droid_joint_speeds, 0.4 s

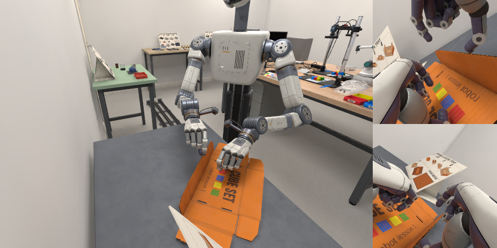R joints 39 0 -34 77 24 -35 -2, 706 84 943, 48 35 -81, 65 47 59, 42, tips 18 8 119, 15 86 119, 6 44 74, -10 40 66, -21 39 60. L joints 28 26 -32 91 12 -38 27, 694 162 880, 49 -12 -86, -84 20 -50, 30, tips 22 -14 107, 17 -72 108, 6 -44 75, -10 -40 66, -22 -39 60. Torso joints 710. Camera 1233 314 1367, -77 -43 -47, -48 88 -1

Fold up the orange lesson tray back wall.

[0.06, -0.04, -0.04, 0.12, -0.30, -0.26, 0.34, 0.56, -0.005, -0.002, 0.000, 0.000, 0.000, 0.000, 0.000, 0.000, 0.000, 0.000, 0.000, 0.000, 0.000, 0.000, 0.000, 0.07, 0.05, -0.03, 0.09, 0.05, -0.12, 0.03, 0.77, -0.012, -0.021, 0.000, 0.000, 0.000, 0.000, 0.000, 0.000, 0.000, 0.000, 0.000, 0.000, 0.000, 0.000, 0.000, 0.002]
